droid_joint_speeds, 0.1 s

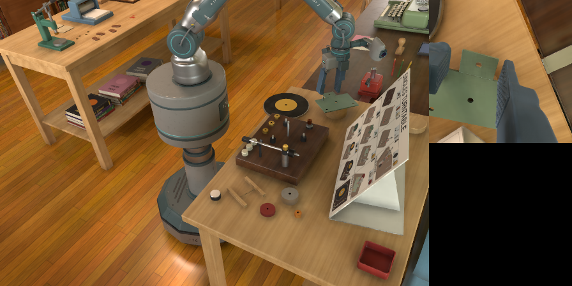R joints 2 39 95 0 46 62, 616 -24 68, 0 0 -100, 90 44 0, 55. Torso joints 133. Base. Camera 540 -1332 876, -25 73 -63, 97 24 -10

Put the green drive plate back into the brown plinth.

[0.00, 0.08, 0.03, 0.00, -0.11, 0.00, 0.39, 0.000, 0.000, 0.000, 0.00]
